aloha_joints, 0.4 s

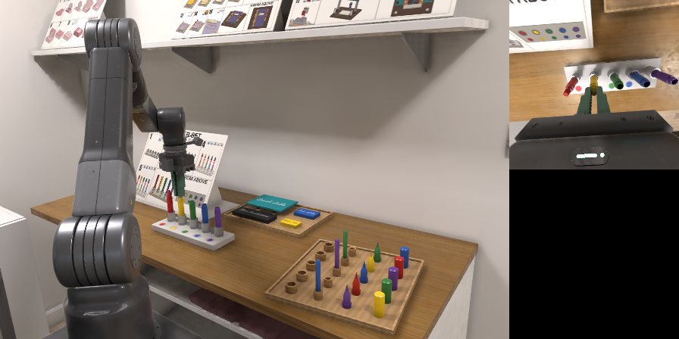R joints -43 45 72 0 63 42, 522 339 127, 0 0 -100, 0 -100 0, 9. Torso joints 480. Base. Camera -267 -615 529, 74 61 -27, 63 -78 -4
[-0.745, 0.786, 1.255, 0.003, 1.100, 0.741, 0.08, 0.480, 0.000, 0.000, 0.000]

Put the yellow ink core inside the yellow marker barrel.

[-0.745, 0.791, 1.256, 0.003, 1.095, 0.740, 0.06, 0.480, 0.000, 0.000, 0.000]
